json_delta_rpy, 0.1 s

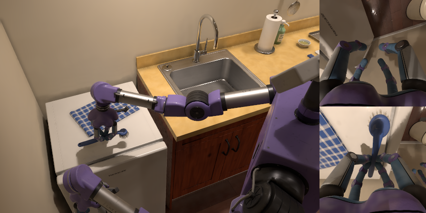R 767 22 942, 8 9 -99, -9 99 9, 15, tips 0 -17 177, 19 6 178, 4 18 177, -14 -7 176. L 633 297 866, 7 -14 -99, -96 27 -11, 56, tips 0 38 179, 37 0 179, 0 -37 179, -37 0 179. Camera 152 626 1935, 33 -64 -70, -89 -46 0

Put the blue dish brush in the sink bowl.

{"right": {"position": {"x": -0.2, "y": -0.6, "z": 0.5}, "grip": 0.00, "middle": {"middle_x": -1.2, "middle_y": 0.0, "middle_z": 0.0}}}
